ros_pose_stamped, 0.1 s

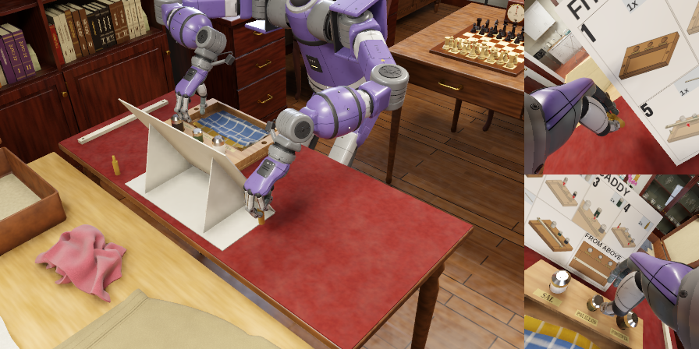R 504 -76 133, 0 0 -100, 100 0 0, 42, tips 15 18 124, 24 75 125, 6 75 125, -10 41 66. L 660 358 99, 0 0 -100, -100 5 0, 9, tips 15 -33 124, 23 -57 125, 6 -57 125, -10 -41 58. Base. Camera 1341 1095 935, -55 -59 -59, -70 71 -5
right_pose: {position: {x: 0.5036, y: -0.0758, z: 0.1331}, orientation: {x: 0.708, y: 0.706, z: 0.002, w: 0.001}}
right_gripper: {position: 0.0423}
right_thumb: {thumb_x: 0.0154, thumb_y: 0.0179, thumb_z: 0.1245}
right_index: {index_x: 0.0237, index_y: 0.0754, index_z: 0.1251}
right_middle: {middle_x: 0.0064, middle_y: 0.0751, middle_z: 0.1253}
right_ring: {ring_x: -0.0104, ring_y: 0.0407, ring_z: 0.0657}
left_pose: {position: {x: 0.6602, y: 0.3582, z: 0.0992}, orientation: {x: -0.690, y: 0.724, z: -0.001, w: 0.001}}
left_gripper: {position: 0.0091}
left_thumb: {thumb_x: 0.0154, thumb_y: -0.0331, thumb_z: 0.1240}
left_index: {index_x: 0.0233, index_y: -0.0574, index_z: 0.1254}
left_middle: {middle_x: 0.0065, middle_y: -0.0572, middle_z: 0.1250}
left_ring: {ring_x: -0.0101, ring_y: -0.0414, ring_z: 0.0579}
base: {forward: 0.0000, left: 0.0000, turn_left: 0.000}

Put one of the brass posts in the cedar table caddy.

right_pose: {position: {x: 0.5032, y: -0.0756, z: 0.1333}, orientation: {x: 0.709, y: 0.706, z: 0.002, w: 0.001}}
right_gripper: {position: 0.0428}
right_thumb: {thumb_x: 0.0154, thumb_y: 0.0180, thumb_z: 0.1245}
right_middle: {middle_x: 0.0064, middle_y: 0.0752, middle_z: 0.1253}
right_ring: {ring_x: -0.0103, ring_y: 0.0407, ring_z: 0.0658}
left_pose: {position: {x: 0.6141, y: 0.3577, z: 0.1167}, orientation: {x: -0.644, y: 0.765, z: -0.001, w: -0.001}}
left_gripper: {position: 0.0000}
left_thumb: {thumb_x: 0.0164, thumb_y: -0.0416, thumb_z: 0.1215}
left_index: {index_x: 0.0229, index_y: -0.0529, index_z: 0.1239}
left_middle: {middle_x: 0.0060, middle_y: -0.0527, middle_z: 0.1235}
left_ring: {ring_x: -0.0101, ring_y: -0.0424, ring_z: 0.0569}
